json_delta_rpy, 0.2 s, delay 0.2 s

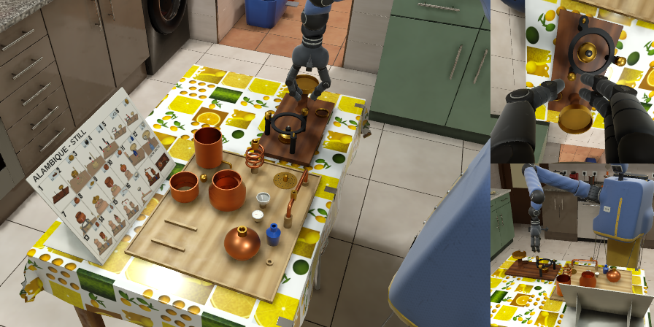R 745 -268 176, 0 0 -100, 84 54 0, 26, tips 0 -25 177, 15 24 178, -15 24 178. Base. Camera -27 792 1046, 52 -53 -67, -71 -71 0

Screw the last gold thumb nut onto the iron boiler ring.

{"arm": {"position": {"x": 1.7, "y": 12.4, "z": 3.2}, "rotation": {"roll": 0.0, "pitch": 0.1, "yaw": 8.2}}}
